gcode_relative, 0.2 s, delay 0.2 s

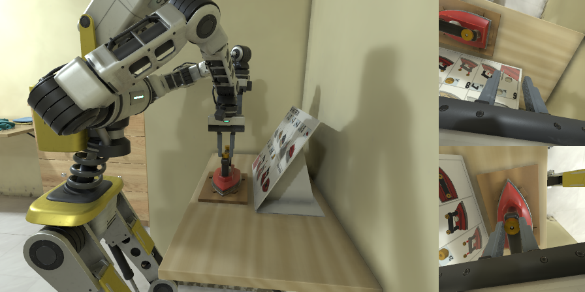R 348 111 134, 0 0 -100, -100 0 0, 25. L 396 334 245, 0 0 -100, 3 100 0, 38. Base. Camera 340 -710 363, -2 97 -24, 100 2 2

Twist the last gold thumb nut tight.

T1 G91 G1 X0.0 Y0.0 Z0.0 A-0.1 B0.0 C0.3 S35.5
